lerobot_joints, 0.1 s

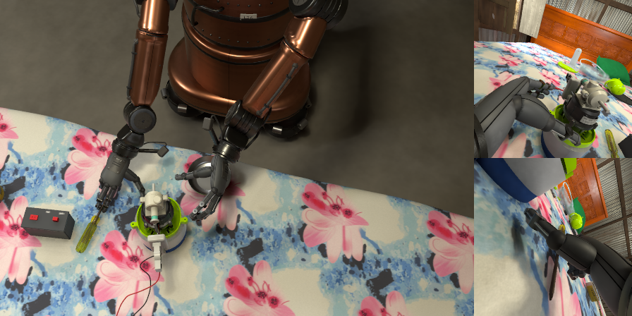R joints -5 108 -38 32 80 -16 -60, 716 -164 -6, 26 -23 -94, 95 -11 29, 39, tips 90 38 56, 18 90 104, 3 90 105, -8 32 49. L joints 15 89 20 61 -24 -34 50, 734 46 143, 56 -75 -35, -81 -59 0, 81, tips 13 11 103, 18 -89 104, 3 -90 105, -11 -90 102. Torso joints 6. Camera 1172 264 1273, -44 -11 -89, -25 97 1
{"right_j1.pos": -4.7, "right_j2.pos": 107.6, "right_j3.pos": -37.6, "right_j4.pos": 31.6, "right_j5.pos": 80.3, "right_j6.pos": -15.5, "right_j7.pos": -60.2, "right_grip.pos": 49, "right_thumb_x.pos": 90.3, "right_thumb_y.pos": 38.3, "right_thumb_z.pos": 56.4, "right_index_x.pos": 18.1, "right_index_y.pos": 90.3, "right_index_z.pos": 103.8, "right_middle_x.pos": 2.8, "right_middle_y.pos": 89.7, "right_middle_z.pos": 104.8, "right_ring_x.pos": -7.9, "right_ring_y.pos": 31.9, "right_ring_z.pos": 49.1, "left_j1.pos": 15.3, "left_j2.pos": 88.6, "left_j3.pos": 19.7, "left_j4.pos": 60.8, "left_j5.pos": -24.4, "left_j6.pos": -34.4, "left_j7.pos": 50.0, "left_grip.pos": 100, "left_thumb_x.pos": 12.9, "left_thumb_y.pos": 10.9, "left_thumb_z.pos": 103.1, "left_index_x.pos": 17.7, "left_index_y.pos": -88.8, "left_index_z.pos": 104.2, "left_middle_x.pos": 3.3, "left_middle_y.pos": -89.7, "left_middle_z.pos": 105.3, "left_ring_x.pos": -10.6, "left_ring_y.pos": -90.3, "left_ring_z.pos": 101.8, "t1.pos": 5.9}

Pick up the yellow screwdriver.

{"right_j1.pos": -4.5, "right_j2.pos": 107.7, "right_j3.pos": -37.4, "right_j4.pos": 31.4, "right_j5.pos": 80.6, "right_j6.pos": -15.5, "right_j7.pos": -60.8, "right_grip.pos": 43, "right_thumb_x.pos": 90.3, "right_thumb_y.pos": 38.2, "right_thumb_z.pos": 56.4, "right_index_x.pos": 16.1, "right_index_y.pos": 82.3, "right_index_z.pos": 105.8, "right_middle_x.pos": 5.4, "right_middle_y.pos": 89.1, "right_middle_z.pos": 104.1, "right_ring_x.pos": -7.8, "right_ring_y.pos": 32.0, "right_ring_z.pos": 49.0, "left_j1.pos": 15.1, "left_j2.pos": 88.7, "left_j3.pos": 19.6, "left_j4.pos": 60.6, "left_j5.pos": -24.2, "left_j6.pos": -34.4, "left_j7.pos": 49.8, "left_grip.pos": 100, "left_thumb_x.pos": 12.7, "left_thumb_y.pos": 11.0, "left_thumb_z.pos": 103.5, "left_index_x.pos": 17.7, "left_index_y.pos": -89.0, "left_index_z.pos": 104.1, "left_middle_x.pos": 3.3, "left_middle_y.pos": -90.5, "left_middle_z.pos": 105.3, "left_ring_x.pos": -10.6, "left_ring_y.pos": -90.5, "left_ring_z.pos": 101.8, "t1.pos": 5.9}
